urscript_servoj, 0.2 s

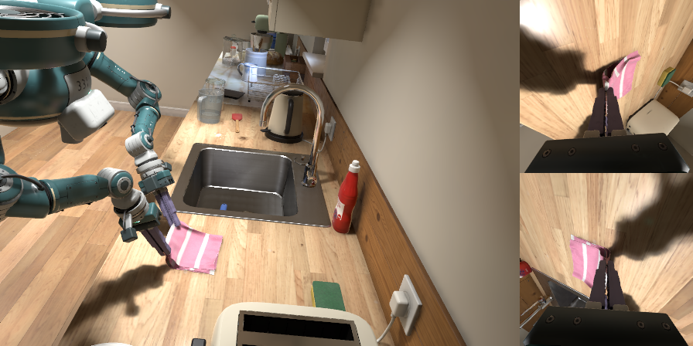R joints 40 52 -70 110 -138 55 147, 363 -153 960, 39 24 -89, -91 0 -40, 3. L joints 56 21 -99 99 18 -52 4, 365 -38 959, 50 -41 -76, 84 0 55, 3. Torso joints 716. Camera 535 -920 1576, 4 89 -45, 99 1 11
servoj([0.6937, 0.9088, -1.2187, 1.9141, -2.4012, 0.9662, 2.5665]) # right
rq_move(246) # right
servoj([0.9716, 0.3746, -1.7211, 1.7289, 0.3144, -0.8998, 0.0757]) # left
rq_move(246) # left
set_torso([0.716])

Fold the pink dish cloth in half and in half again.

servoj([0.6919, 0.9101, -1.2170, 1.9153, -2.4030, 0.9635, 2.5673]) # right
rq_move(255) # right
servoj([0.9752, 0.3759, -1.7204, 1.7302, 0.3198, -0.9003, 0.0729]) # left
rq_move(255) # left
